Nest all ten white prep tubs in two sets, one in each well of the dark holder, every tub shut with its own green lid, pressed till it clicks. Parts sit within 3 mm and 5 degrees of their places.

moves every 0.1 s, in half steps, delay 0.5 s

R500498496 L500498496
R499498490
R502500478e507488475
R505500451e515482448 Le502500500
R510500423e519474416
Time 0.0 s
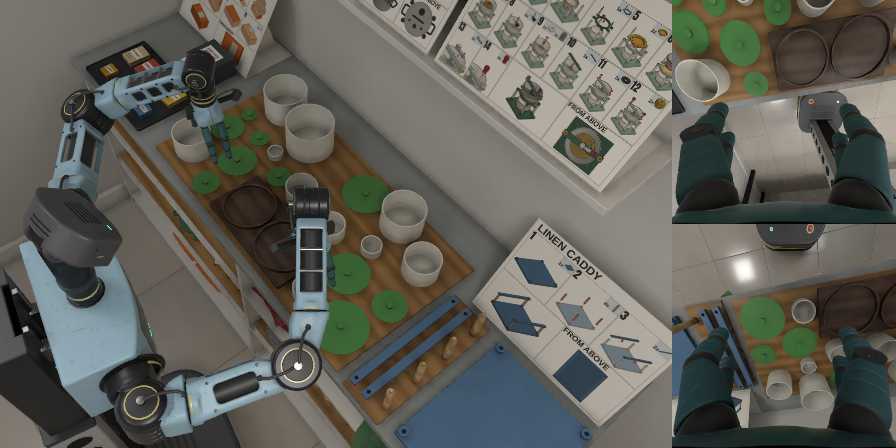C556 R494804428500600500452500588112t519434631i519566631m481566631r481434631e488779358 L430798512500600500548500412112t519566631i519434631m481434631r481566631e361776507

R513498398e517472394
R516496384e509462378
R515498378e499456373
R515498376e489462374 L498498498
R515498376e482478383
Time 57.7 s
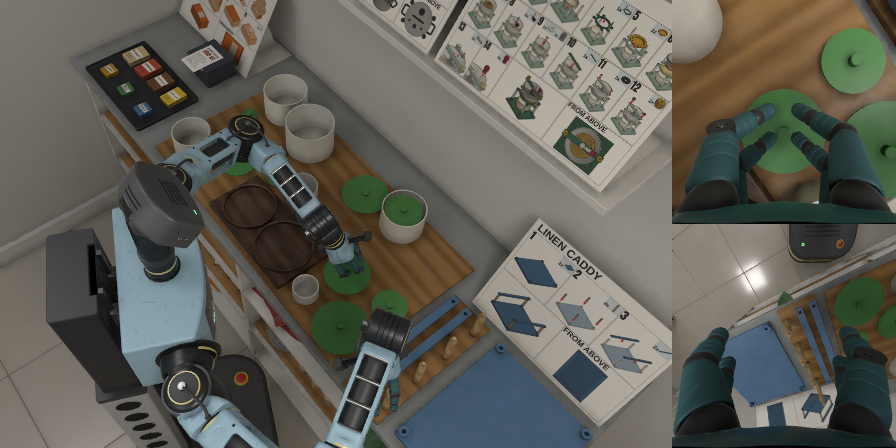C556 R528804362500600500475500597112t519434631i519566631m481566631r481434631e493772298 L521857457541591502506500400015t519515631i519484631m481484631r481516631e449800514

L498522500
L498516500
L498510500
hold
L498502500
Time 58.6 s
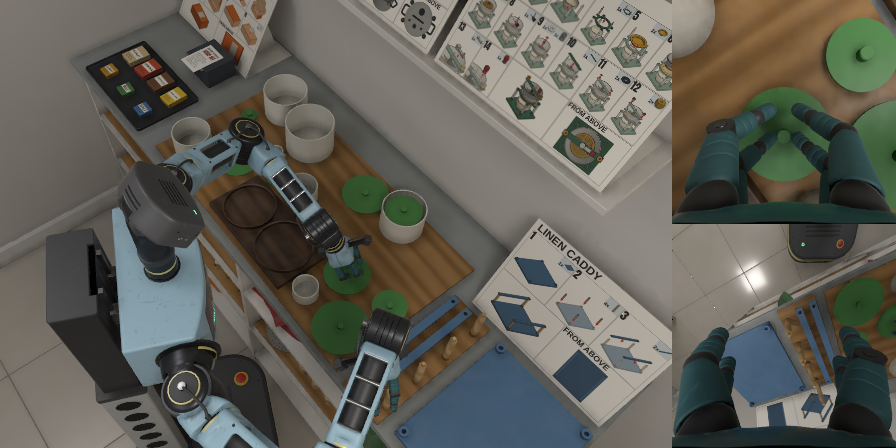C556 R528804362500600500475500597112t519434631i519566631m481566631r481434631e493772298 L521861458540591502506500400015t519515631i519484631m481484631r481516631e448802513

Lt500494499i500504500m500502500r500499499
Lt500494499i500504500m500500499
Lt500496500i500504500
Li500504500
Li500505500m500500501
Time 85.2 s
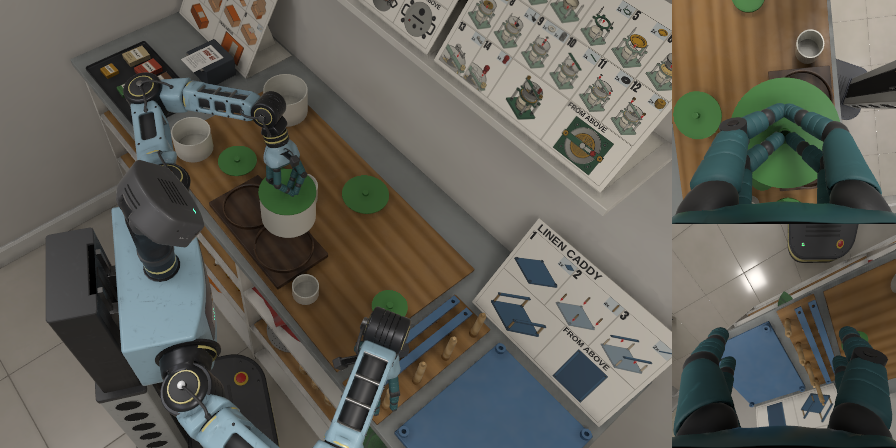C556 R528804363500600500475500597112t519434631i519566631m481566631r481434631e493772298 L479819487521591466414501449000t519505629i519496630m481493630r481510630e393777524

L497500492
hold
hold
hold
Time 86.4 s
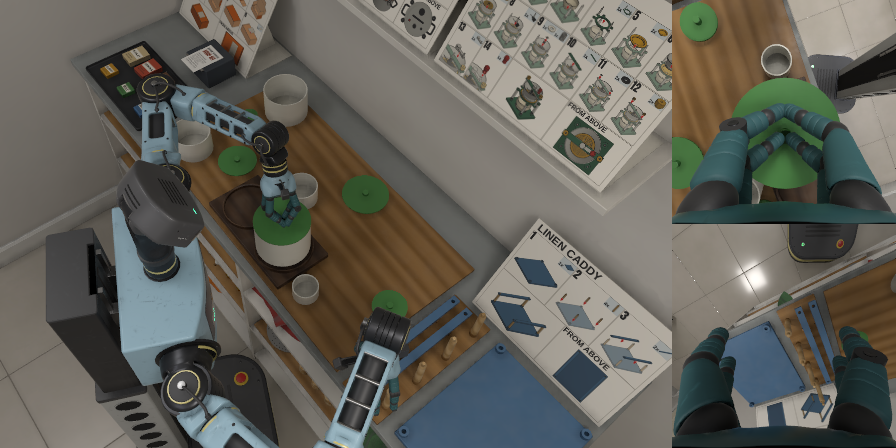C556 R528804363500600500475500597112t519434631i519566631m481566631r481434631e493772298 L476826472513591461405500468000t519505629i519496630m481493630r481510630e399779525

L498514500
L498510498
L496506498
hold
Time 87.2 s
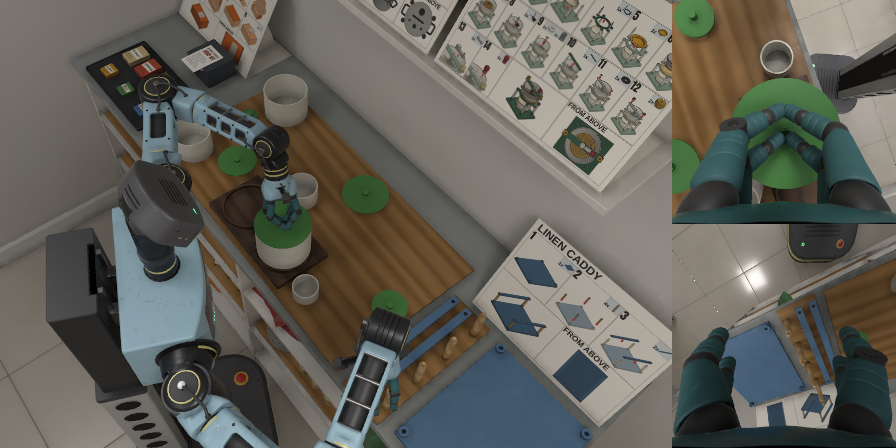C556 R528804363500600500475500597112t519434631i519566631m481566631r481434631e493772298 L476830472513591461405500468000t519505629i519496630m481493630r481510630e399779525

L498500498
L498504498
L496508498i500535472r500465475
Lt500484490i500526481m500526482r500473483
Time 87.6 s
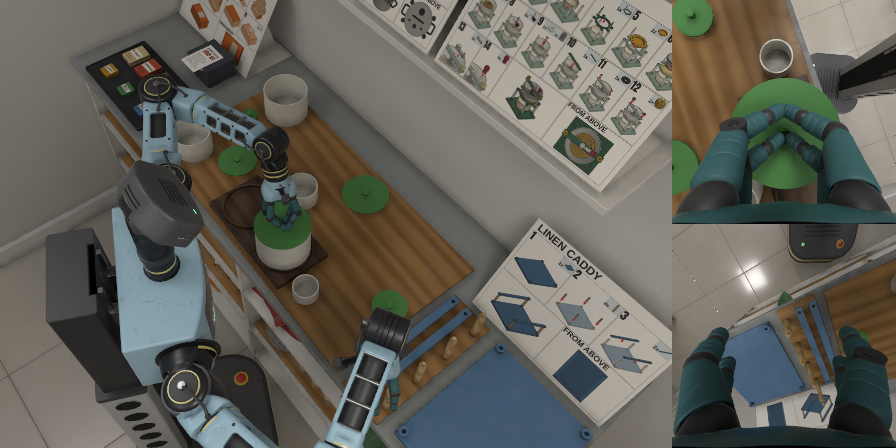C556 R528804363500600500475500597112t519434631i519566631m481566631r481434631e493772298 L476831472513591461405500468000t519505629i519496630m481493630r481510630e399779525

Lt500499498i500506495m500508495r500490495
Lt500509501i500491500m500493500r500504500
L498502500t500510502i500489501m500491501r500506501
Lm500490502r500508502
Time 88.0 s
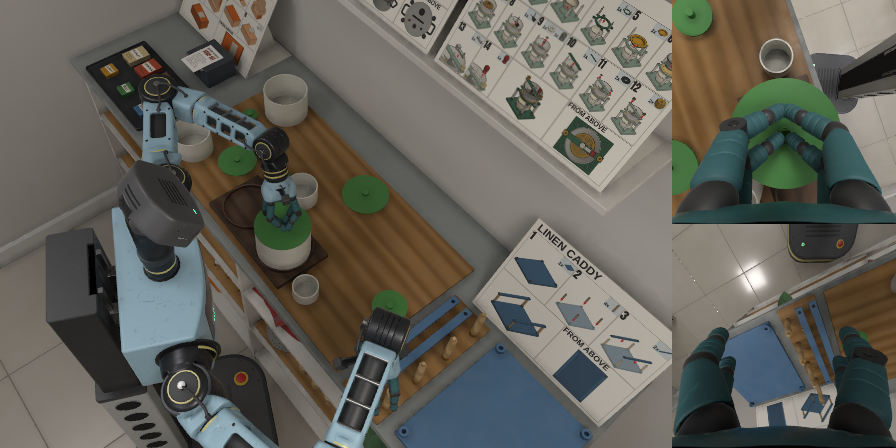C556 R528804363500600500475500597112t519434631i519566631m481566631r481434631e493772298 L476832472513591461405500468000t519505629i519496630m481493630r481510630e399780525

Lr500508502
Lm500498501r500503501
Lr500499500
Lm500501500r500499500
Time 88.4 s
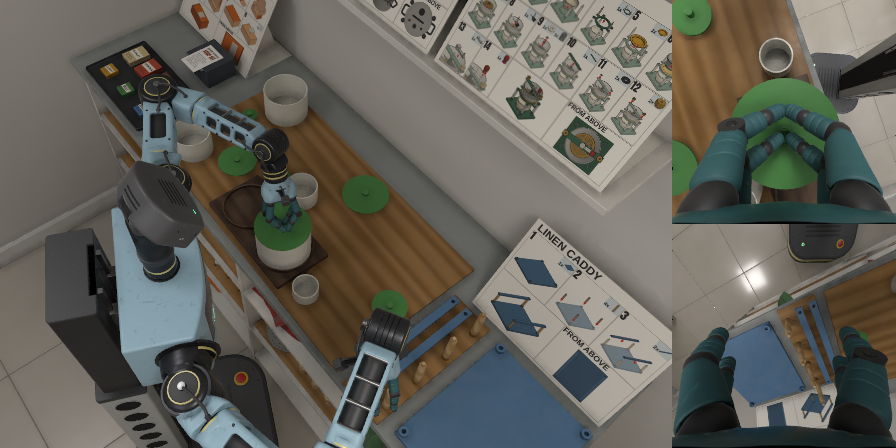C556 R528804362500600500475500597112t519434631i519566631m481566631r481434631e493772298 L476832472513591462405501468000t519508629i519494629m481492630r481509630e399780525

Lr500499500
hold
hold
hold
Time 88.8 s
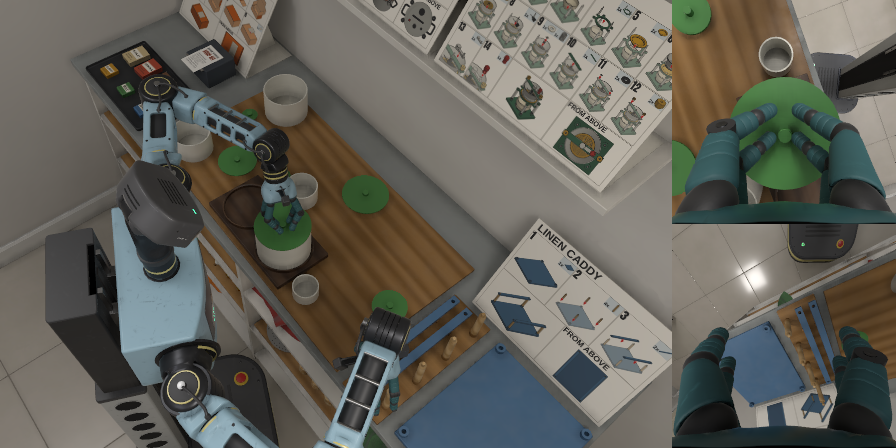C556 R528804362500600500475500597112t519434631i519566631m481566631r481434631e493772298 L476833472513591462405500468015t519516631i519485631m481484631r481516631e399780525

hold
L498500496
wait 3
L496486504500498500500
L494472515500494500500
L488468541500486500500
L481472570500476500500e442482482
L476482595500468500500e423480474
L471488610500464500500e424484470
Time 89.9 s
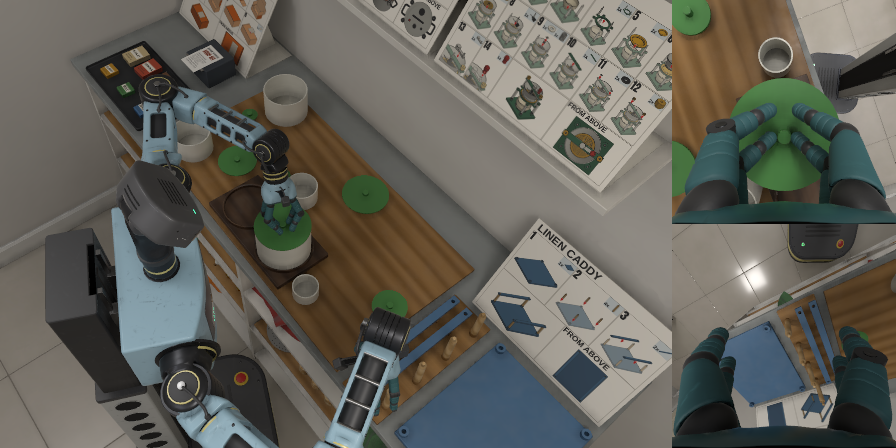C556 R528804362500600500475500597112t519434631i519566631m481566631r481434631e493772298 L476833472513591462405500468015t519516631i519485631m481484631r481516631e400780525

L470494616500462500500e430482467
L470496618500460502500e443484470
L470496618500460502500
L470494618502460502500
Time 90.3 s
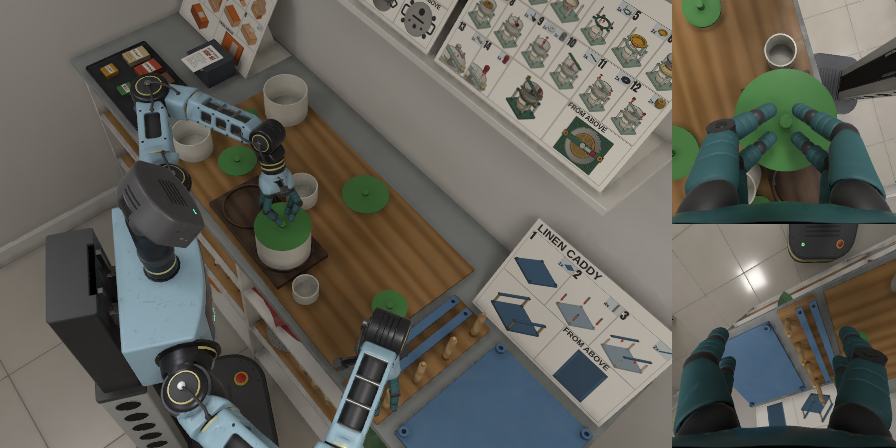C556 R528804362500600500475500597112t519434631i519566631m481566631r481434631e493772298 L475828478516591463408500461015t519516631i519485631m481484631r481516631e394777524

L468496618502460500500
L468496618502458500500
L468496618502458500500
L470494618502460502500
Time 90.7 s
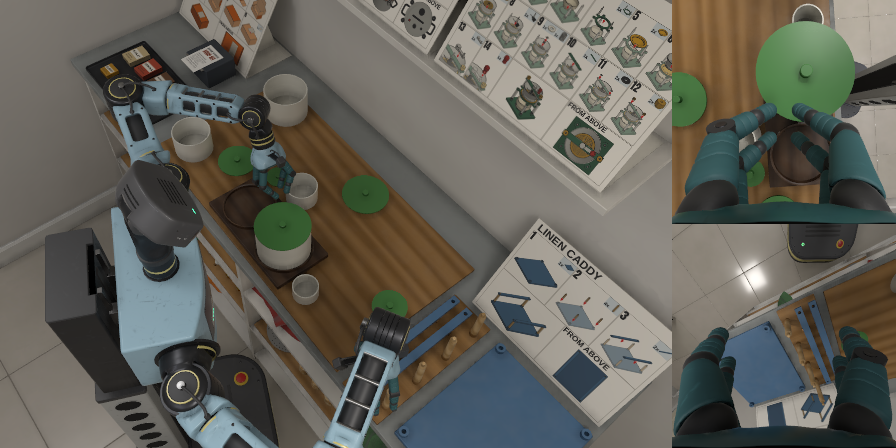C556 R528804362500600500475500597112t519434631i519566631m481566631r481434631e493772298 L470827498524591467419500442015t519516631i519485631m481484631r481516631e380774518

L470494618502460502500e500502500
L470494618502460500500e504504504
L468496620502460500500e507506505
L468496620502458500500
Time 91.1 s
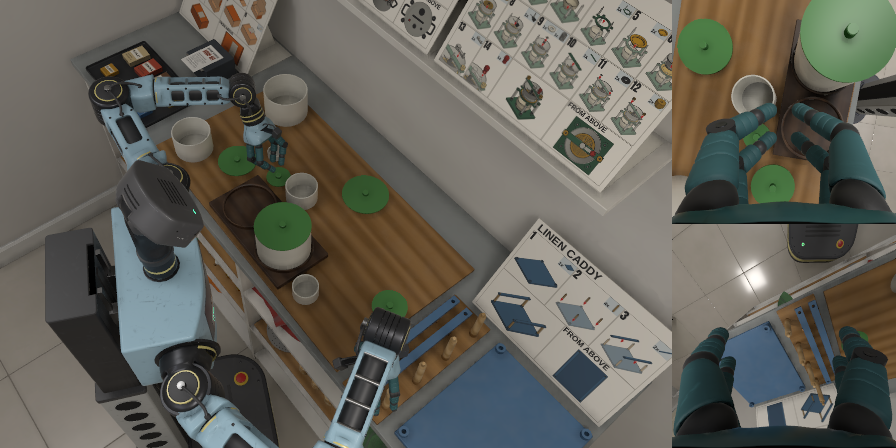C556 R528804362500600500475500597112t519434631i519566631m481566631r481434631e493772298 L465826519531591473436500424015t519516631i519485631m481484631r481516631e374772514

L468496620502458502500
L470494618502458502500
L470494618502460502500
L470494618504460500500
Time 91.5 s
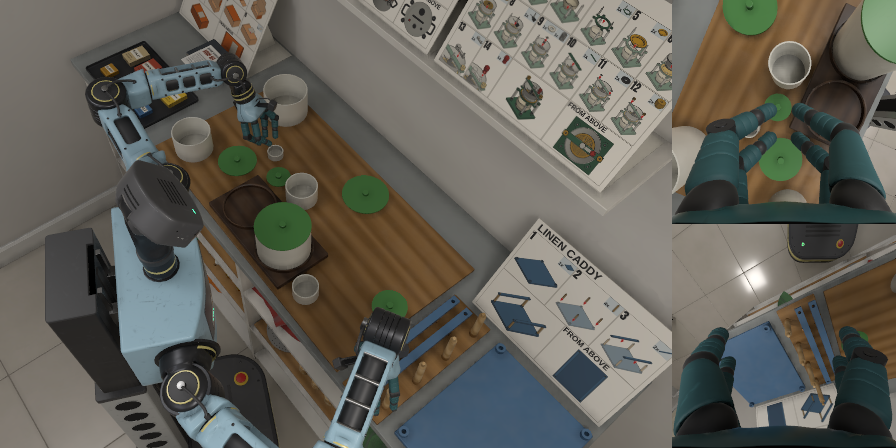C556 R528804363500600500475500597112t519434631i519566631m481566631r481434631e493772298 L460825540536591481456499410015t519516631i519485631m481484631r481516631e373772513

L468494618504460500500
L468496618504458500500
L470502614502460502500
L475510605502464502500
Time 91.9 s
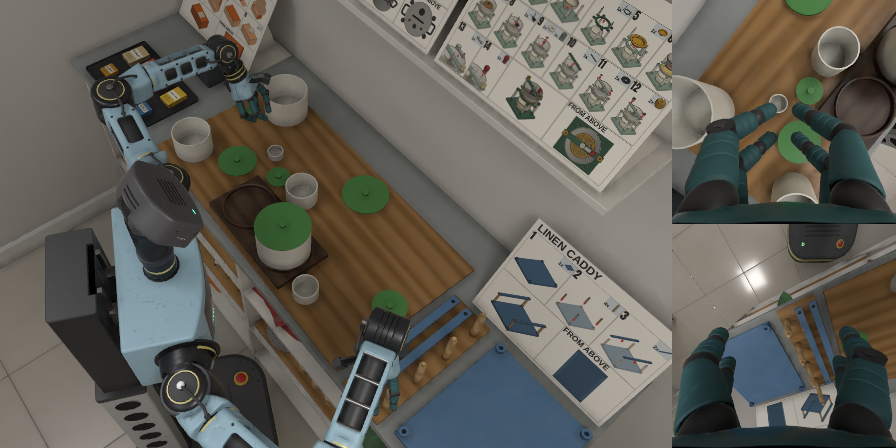C556 R528804363500600500475500597112t519434631i519566631m481566631r481434631e493772298 L455824561540591490479499402015t519516631i519485631m481484631r481516631e376772515

L480538579502472502500
L487568552504480502500
L493598527504488502500
L495614513
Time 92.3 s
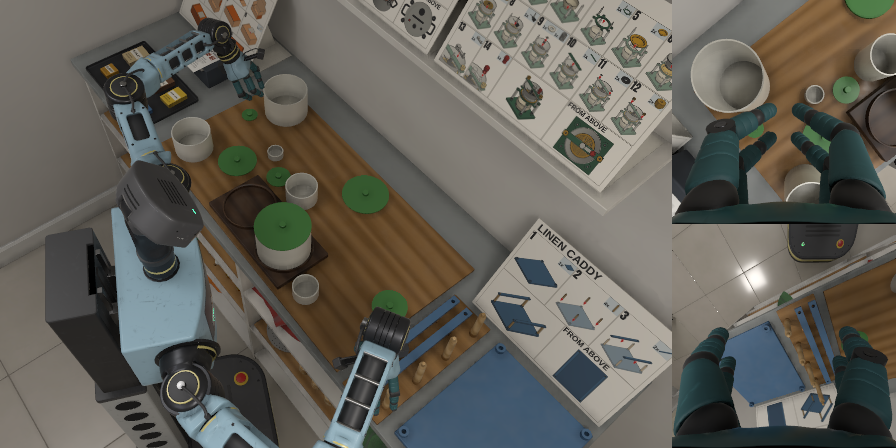C556 R528804363500600500475500597112t519434631i519566631m481566631r481434631e493772298 L449823583541591500503499400015t519516631i519485631m481484631r481516631e383774519

L498618504502498500500
L500610500
L500584498
L500558496
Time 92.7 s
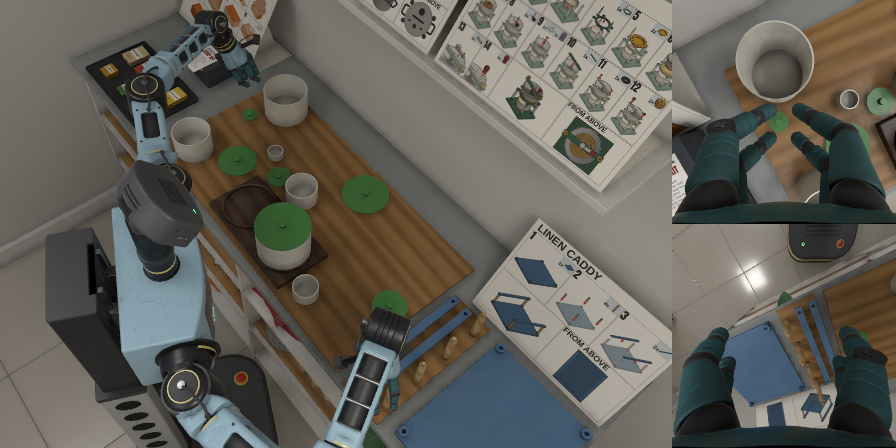C556 R528804363500600500475500597112t519434631i519566631m481566631r481434631e493772298 L445829598540591507521499402015t519516631i519485631m481484631r481516631e393777524

L500530496
hold
hold
hold
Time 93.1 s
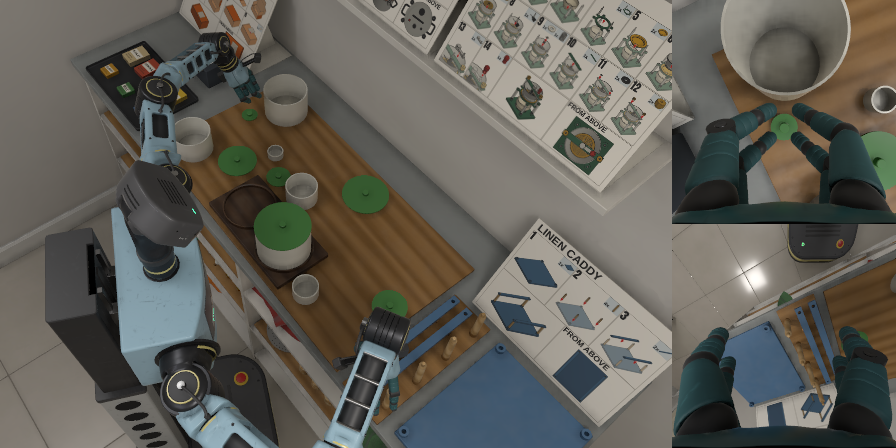C556 R528804363500600500475500597112t519434631i519566631m481566631r481434631e493772298 L445849600540591509523499403015t519516631i519485631m481484631r481516631e397781525

hold
hold
hold
L500496496
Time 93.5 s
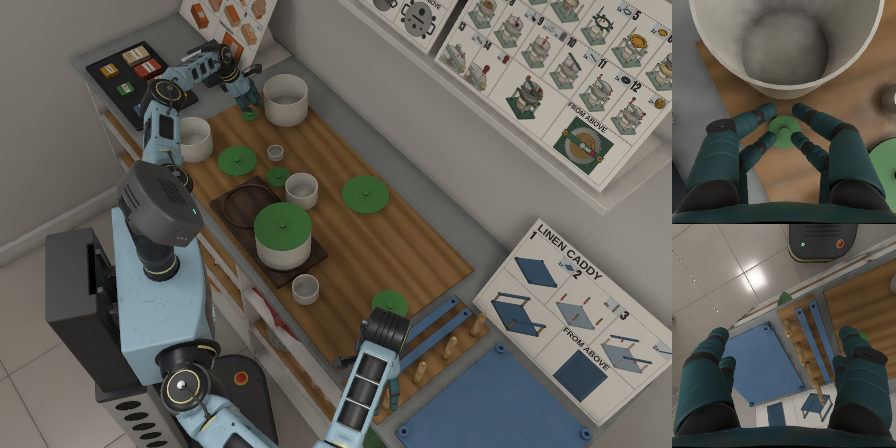C556 R528804363500600500475500597112t519434631i519566631m481566631r481434631e493772298 L445857600540591509523500403015t519516631i519485631m481484631r481516631e400783525

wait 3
L500506498
L498514498
L498520498
L498520496
L498516498
